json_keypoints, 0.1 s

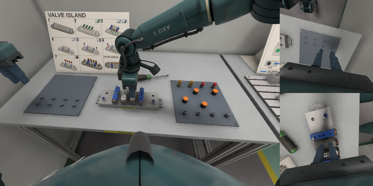R 440 30 62, 0 -1 -100, -100 7 0, 17. L 415 410 155, 0 0 -100, 7 100 0, 24. Base. Head 0 48. Camera 108 0 428, 67 0 -74, 0 -100 0
{"right": {"points": [440.5, 31.0, 182.1, 458.5, 28.8, 62.0, 421.5, 31.3, 62.1]}, "left": {"points": [414.5, 410.6, 275.3, 416.3, 432.2, 155.2, 413.2, 388.2, 155.3]}, "base": [0.0, 0.0, 0.000], "head": [0.000, 0.838]}

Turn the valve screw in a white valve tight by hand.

{"right": {"points": [441.4, 30.7, 182.4, 459.9, 28.5, 62.4, 422.2, 30.9, 62.5]}, "left": {"points": [414.5, 410.7, 275.3, 416.4, 432.3, 155.2, 413.2, 388.3, 155.3]}, "base": [0.0, 0.2, 0.000]}
